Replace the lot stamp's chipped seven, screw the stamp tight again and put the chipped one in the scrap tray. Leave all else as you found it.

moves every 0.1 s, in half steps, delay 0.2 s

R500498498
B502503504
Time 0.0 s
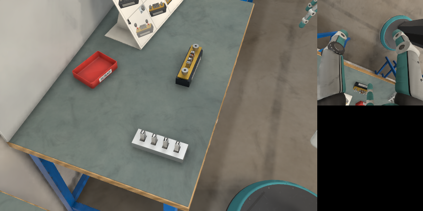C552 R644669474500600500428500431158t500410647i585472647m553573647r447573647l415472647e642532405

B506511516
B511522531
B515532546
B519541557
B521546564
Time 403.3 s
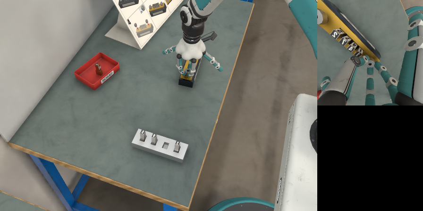C552 R526711457500600500460500408021t500483650i612464630m511515652r489516652l387463629e556568401

hold
hold
R502506500500510500500
R502506498500520500500
R502504498500524500500
R502504498500524500500
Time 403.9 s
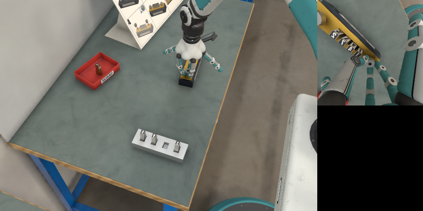C552 R526711457500600500455500411020t500482650i612464630m512513653r490515652l387463629e556568401

R504504498502524500500
R504504498502524500500
R502504498500524500500
R502504500500524500500
R502504500500524500500
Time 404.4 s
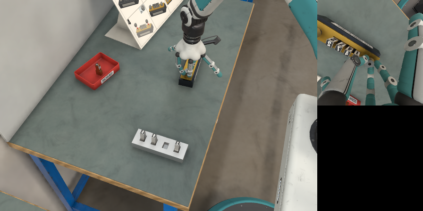C552 R526711456500600500437500422020t500482650i612464630m513511652r491516652l387463629e556568401

R502504500500524500500
R502504502502524500500
R502504502502524500500
R502504502500524500500
R502504502500524500500
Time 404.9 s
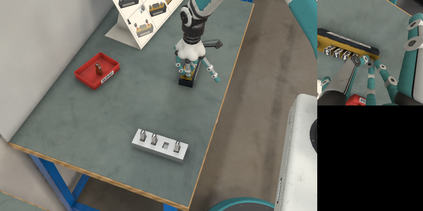C552 R526711456500600500422500438019t500483650i612464630m514510652r493517652l387463629e556568401

R502504500502524500500
R502504500502524500500
R502504500500524500500
R502504500500524500500
R502502500500518500500
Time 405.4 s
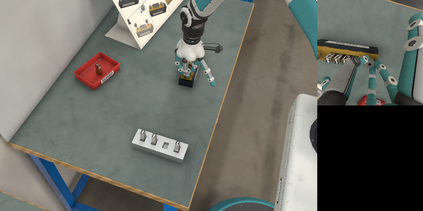C552 R526711456500600500410500456019t500483650i612464630m514509652r496518651l387463629e556568401

R502502500500512500500
R502504500500510500500
R502502500500510500500
R502502500500510500500
R502504500500508500500
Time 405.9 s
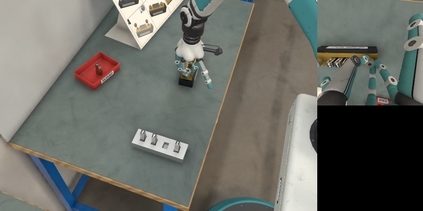C552 R526711456500600500405500468019t500482650i612464630m515509652r497518651l387463629e556568401

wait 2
Rt500504498m494498498r500494498
Rt500499500m499500500r500499500
Rm500501499r499500500
R504502500m500502499r498501500
R504500500502502500500t500499500m500502499
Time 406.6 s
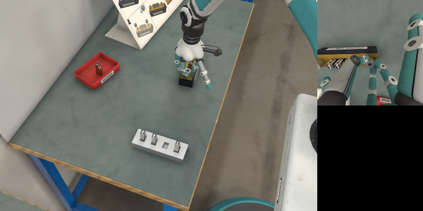C552 R525711456500600500404500471021t500481651i612464630m516508652r498519651l387463629e556568401

Rm500502499r498501499
Rt500496499m502504499r495502499
Rt500497498m500507497r493501497
Rt500496497m499508496r492502495
Rt500495497m499508497r491500496
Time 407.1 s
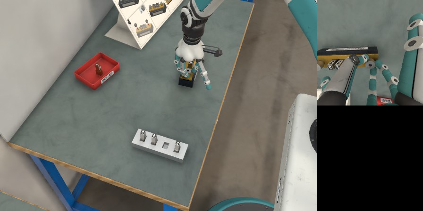C552 R526712457500600501404500472027t500479650i612464630m517512650r495522650l387463629e556568401

Rr493500499
Rt500498499m500503500
Rr499499501
Rt500501500
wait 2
R502496498
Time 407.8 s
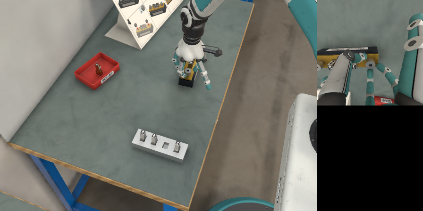C552 R526712457500600500404500472035t500475647i612464630m515520647r485521647l387463629e556568401

R502490498
R502480498
R502472500
R500462500
R500454496
R500460496
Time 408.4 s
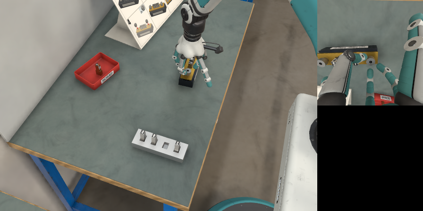C552 R526707457500600501404500472035t500475647i612464630m515520647r485520647l387463629e557566400

R502480498
hold
hold
hold
hold
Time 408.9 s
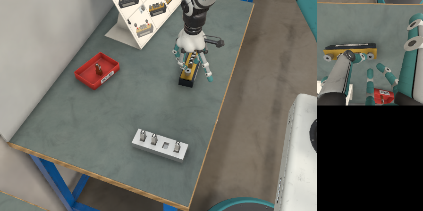C552 R526701457500600501404500472035t500475647i612464630m515520647r485520647l387463629e558561398

R504486496t500498500m500501500r499501500
R505474491t500495500m502504500r497504500
R511462487t500492500m505507500r495507500
R516456484t500490500m506509500r493509500
R522452480t500489500m507510500r493510500
R526450477t500488500m507510500r493510500
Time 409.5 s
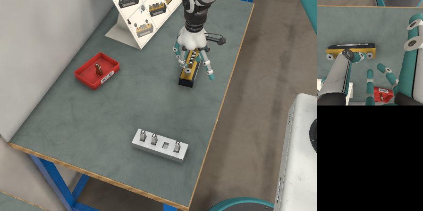C552 R527696455500600501404500472042t500470647i612464630m517523647r483523647l387463629e560557396

R528450477t500488500m507510500r493510500
R528454477t500489500m507510500r493510500
R528458475t500489500m507510500r493510500
R528460475t500489500m507510500r493510500
R526466477t500488500m508510500r492510500
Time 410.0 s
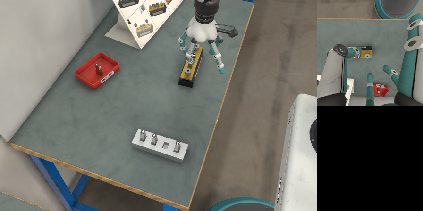C552 R534683450500600501404500472077t500453647i612464630m527537647r473537647l387463629e566546388

R524472481t500488500m508510500r492510500
R520476484t500488500m507510500r493510500
R515482488t500489500m507510500r493510500
R509490493t500489500m507510500r493510500
Rt500489500m507510500r493510500
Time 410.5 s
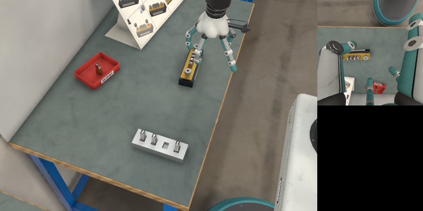C552 R540675444500600501404500472112t500435647i612464630m538552647r462552647l387463629e571538381

Rt500488500m507510500r493509500
Rt500488499m507509499r493509499
Rt500489499m507509499r493509499
Rt500493500
hold
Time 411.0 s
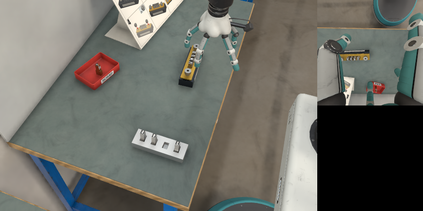C552 R541674444500600501404500472149t500417647i612464630m548567647r452566647l387463629e571538380

hold
hold
hold
hold
hold
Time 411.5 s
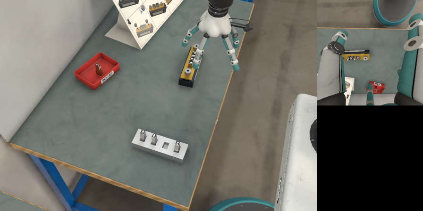C552 R541674444500600501404500472158t500410647i612464630m553573646r447573646l387463629e571538380

hold
hold
hold
hold
hold
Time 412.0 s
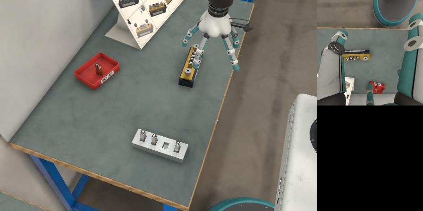C552 R541674444500600501404500472158t500410647i612464630m553573646r447573646l387463629e571538380

done
